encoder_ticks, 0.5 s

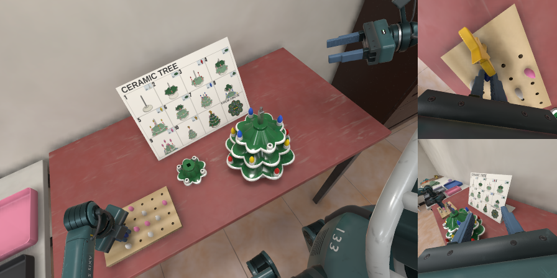R joints 113 82 -90 111 -46 41 -32, 484 -246 1111, 59 76 -26, 79 -61 0, 56. L joints 118 81 -120 93 -86 87 55, 409 499 833, 0 0 -100, 71 -71 0, 14. Torso joints 259. Base. Camera 127 231 1518, 56 -13 -82, -43 -89 -15
3333,2977,1023,3306,1528,2509,1685,56,3391,2975,678,3104,1069,3040,2676,14,259,0,0,2048

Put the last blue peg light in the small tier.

3333,2976,1023,3306,1528,2509,1684,56,3418,2973,710,3098,1077,3101,2674,9,259,0,0,2048
